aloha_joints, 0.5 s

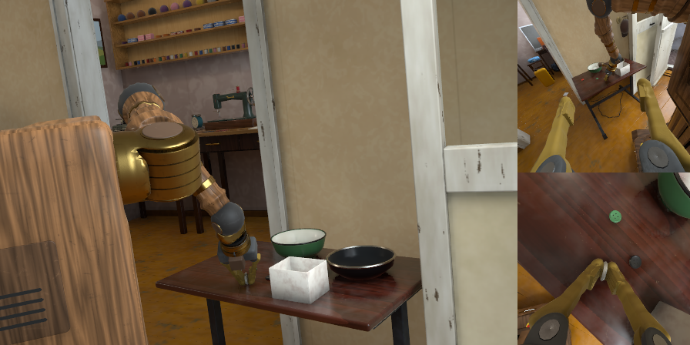R joints 111 -2 -30 116 154 -40 47, 437 -435 597, 49 -23 -84, -40 -92 2, 4. L joints 143 54 29 139 57 -22 38, 338 64 900, 15 -96 -22, -99 -16 3, 100. Torso joints 181. Camera -825 -139 1045, 95 -27 -15, -29 -95 -12
[2.500, 0.951, 0.502, 2.429, 1.000, -0.377, 0.658, 1.00, 1.932, -0.035, -0.529, 2.032, 2.691, -0.690, 0.827, 0.04, 0.181]

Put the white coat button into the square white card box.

[2.501, 0.951, 0.503, 2.429, 1.000, -0.376, 0.659, 1.00, 2.001, -0.022, -0.545, 2.069, 2.639, -0.670, 0.829, 0.00, 0.181]
